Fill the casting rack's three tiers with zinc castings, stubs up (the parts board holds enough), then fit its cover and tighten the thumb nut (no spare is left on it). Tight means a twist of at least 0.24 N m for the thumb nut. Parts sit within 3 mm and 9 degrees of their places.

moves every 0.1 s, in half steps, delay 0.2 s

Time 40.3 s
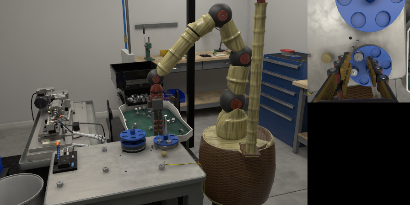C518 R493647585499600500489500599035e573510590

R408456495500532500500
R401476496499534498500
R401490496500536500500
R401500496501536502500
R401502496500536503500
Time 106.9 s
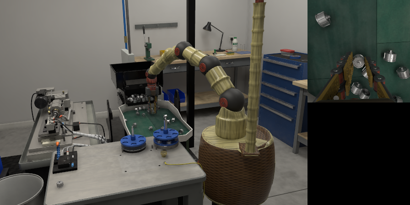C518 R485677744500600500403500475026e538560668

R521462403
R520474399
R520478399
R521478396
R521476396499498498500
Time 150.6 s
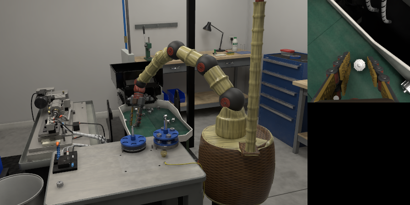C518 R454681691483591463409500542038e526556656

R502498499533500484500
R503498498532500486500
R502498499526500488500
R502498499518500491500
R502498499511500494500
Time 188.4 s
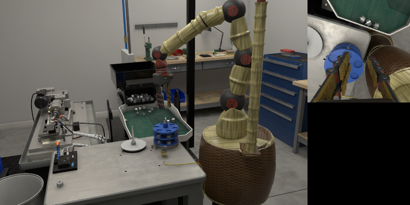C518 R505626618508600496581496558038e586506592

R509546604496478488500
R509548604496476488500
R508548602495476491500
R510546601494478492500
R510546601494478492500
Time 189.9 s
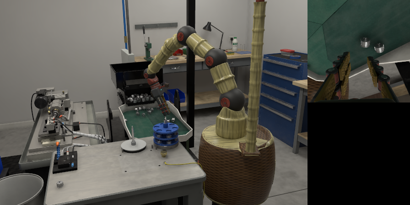C518 R510666700539591486533500595038e539539648

hold
R503496500501500502500
hold
R502500499
R502504499500504500500
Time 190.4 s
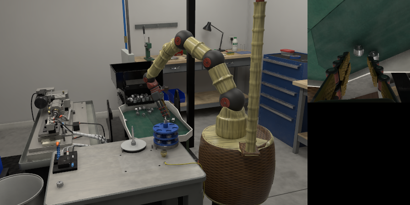C518 R510672703540591487529500596038e537543651

R502512499500510500500
R503526500501512502500
R503536500501512502500
R503536500500508500500
R502528499
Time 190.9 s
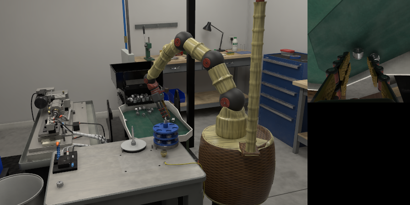C518 R510675703539591485535500594038e537545653

R502514496
hold
hold
R503498498500500500462
hold
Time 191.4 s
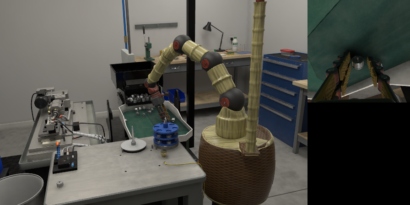C518 R510682704539591484538500592038e535549656

hold
hold
hold
hold
hold
hold
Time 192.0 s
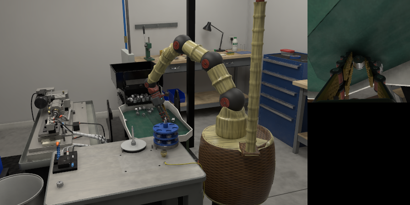C518 R510682703539591483538501592027e535549656

hold
hold
R502480499501498502500
R501462494500496503500
R495450484496490511500
R492452470490484520500
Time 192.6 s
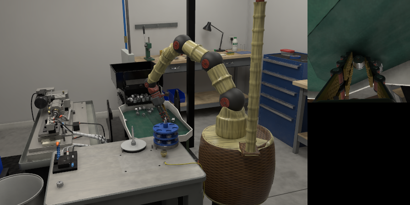C518 R510681704539591484538501593026e536548655

R490462467490480526500
R490478465488478527500
R488490464489478529500
R488494464491478527500
R489494466492478529500
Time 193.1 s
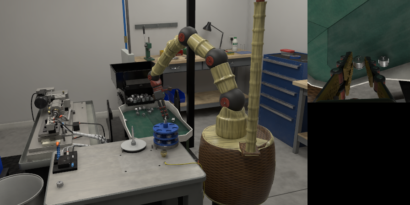C518 R508671697525595482522513597026e543537648

R490494465494478528500
R490494465495476529500
R489496463495476529500
R488496464496478528500
R489494466498478530500
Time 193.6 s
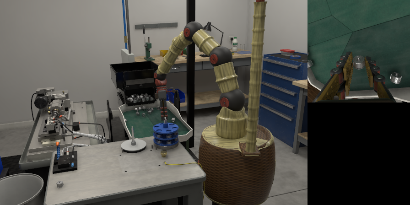C518 R505671687504598478495522597026e550531643

R490496465499476531500
R490496465500476530500
R489496463502478529500
R488496464502478529500
R489502463503478530500e512500499
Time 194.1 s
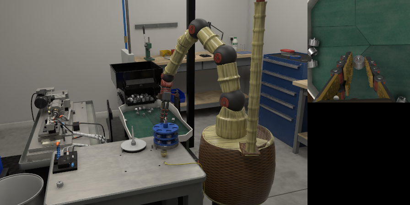C518 R501671678482595475468519593026e556528639

R489510466503478530500e506504505
R491524469504480528500
R494538472504484522500
R497540482504490515500
R498532491502496506511
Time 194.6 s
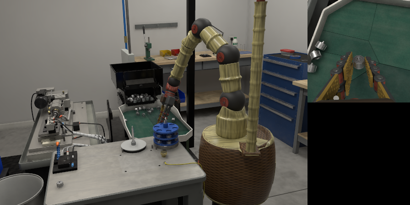C518 R498674669463589472447505584026e559528638

R500518497
hold
hold
hold
hold
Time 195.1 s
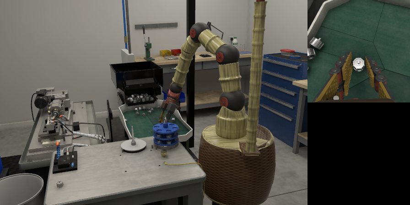C518 R497681667459587471443500582033e557533641

hold
R502496496504500495500
R503498498509500488500
R503498498514500479500
R503498498518500474500
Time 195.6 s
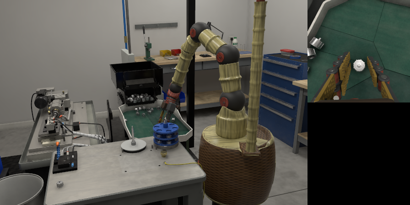C518 R497681667461588473443500582038e557532640

R502498499521500471500
R502500499520500470500
R502500499520500470500
R502500499519500473500
R502498499516500478500
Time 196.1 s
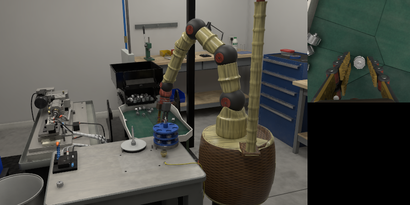C518 R497682667485598489443500582038e551528633

R502498499512500483500
hold
hold
hold
hold
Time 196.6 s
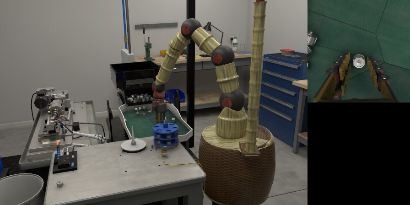C518 R497682667499600500443500582037e545527629

R502498499502500499500
R501498494
hold
hold
R502496499
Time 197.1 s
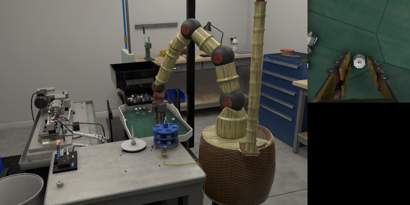C518 R497682666500600500443500582038e544527629

hold
R502496499500500500462
hold
hold
hold
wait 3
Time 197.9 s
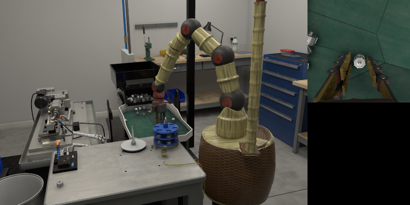C518 R497682667500600500443500582032e544527629

hold
hold
hold
R500480497
R502458496
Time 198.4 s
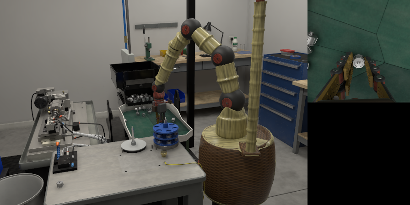C518 R497682667500600500443500582026e544527629

R505428486500496500500
R508410474500492500500
R511406456500488500500
R517416437499482498500
R519430423499476498500
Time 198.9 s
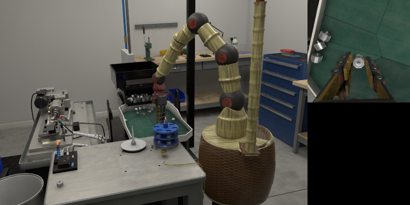C518 R498666663499600501440499580026e552520622

R521440413497472500500
R525450408497470500500
R525456405497470500500
R526460402497470500500
R524460400497468500500
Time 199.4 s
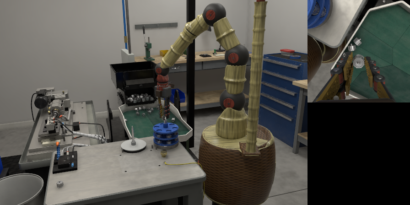C518 R504650641499600501422499563026e569510604

R524460400497468500500
R526462402497470500500
R525470408497470500500
R521480416496472498500
R516500442496480498500
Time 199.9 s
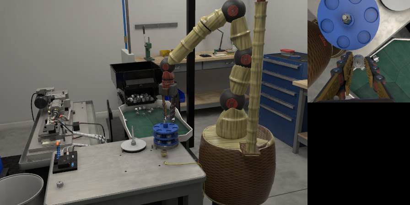C518 R510640614499600502408498539026e588506592

R510516470497490500500
R504514489
R502502499
hold
hold
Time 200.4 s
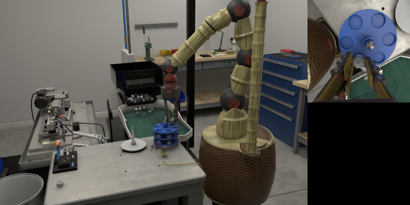C518 R513641603500600500404500527026e593506590

hold
hold
R502498503
R501498504
hold
hold
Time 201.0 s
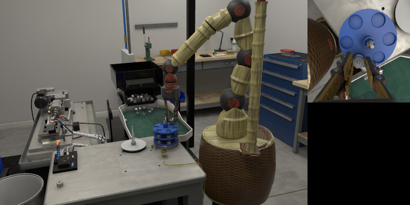C518 R513641603500600500404499527026e594506590

hold
R504506502
R505516504
R504520502
R501516502500500500510
R503508500500500500509
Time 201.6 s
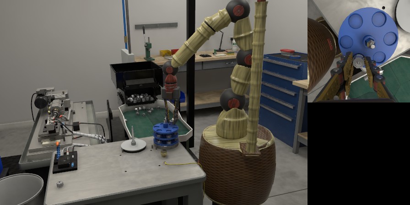C518 R513643604500600500404500527026e592506591

hold
hold
hold
hold
hold
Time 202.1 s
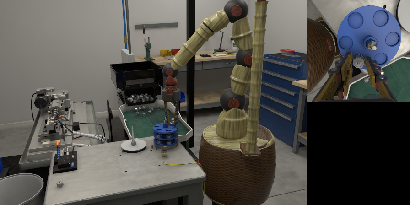C518 R513645603499600500404500527034e590506591

hold
R502484503
R502468506
R505458529500510497500
R507464555500520493500
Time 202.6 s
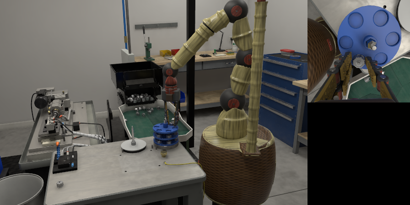C518 R513644604500600500404500527035e591506591

R504488578500528490500
R504514590501532489503
R508526595501534489500
R509524594503536488500
R509524594506536488500
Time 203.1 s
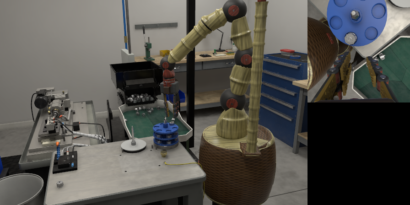C518 R514640619506600499411506545035e587506592

R509524594506534488500
R509526594507534490500
R508526592509534488500
R508526592509534488500
R508526592509532488500
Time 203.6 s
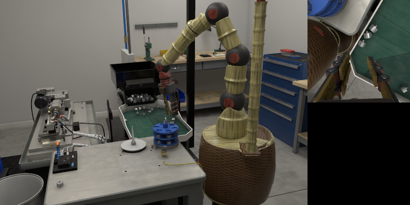C518 R515647645516599497431513572038e570509604

R508526592509532488500
R508526592510534487500
R508526592510534487500
R507526591511532489500
R508524589513532487500
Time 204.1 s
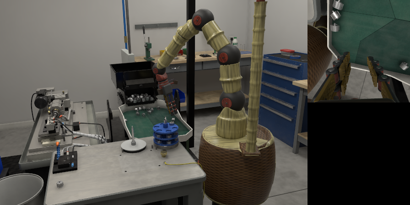C518 R517654670526596496459515590038e557517621

R508524589513532487500
R507526591513532487500
R507526591515532486500
R508530585516530488500
R507534575513526490500
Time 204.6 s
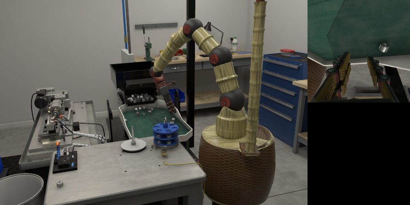C518 R518662695536593495490509599038e547529640

R505536546508516494500
R503534518506506498500
R501518502
hold
hold
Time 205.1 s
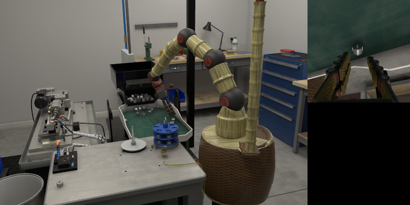C518 R519671712542591495510501600038e541541652

R502498499
hold
hold
R502496496
hold
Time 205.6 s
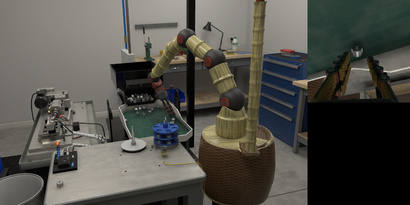C518 R519672712542591496509500600038e541541653

R502496496
hold
hold
R502506496
R502518496
R502530496500498500500
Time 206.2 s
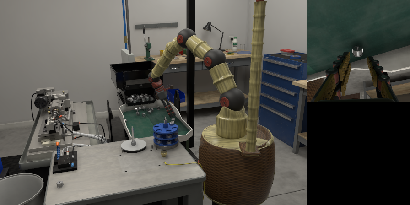C518 R519672711542591496509500600038e541541652

R500534497
R500530497
R502522496
R502510496
hold
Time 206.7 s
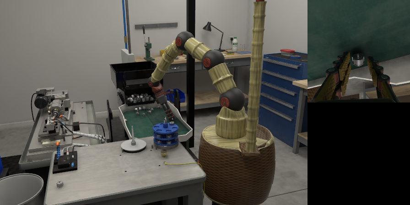C518 R519680711542591496508500600038e539545655

R502498499500498500462
hold
hold
hold
hold
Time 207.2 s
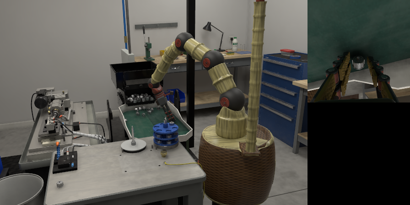C518 R519682711542591496508501600038e538546655

hold
hold
hold
hold
hold
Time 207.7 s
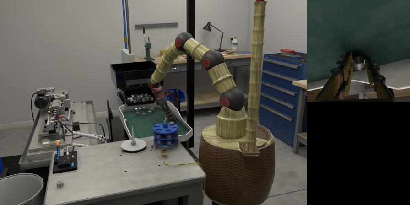C518 R519682711542591496508501600027e538546655

R502480496501500502500
R501462494501500504500
R495450484495494514500
R491450472490490523500
R486462465489488529500
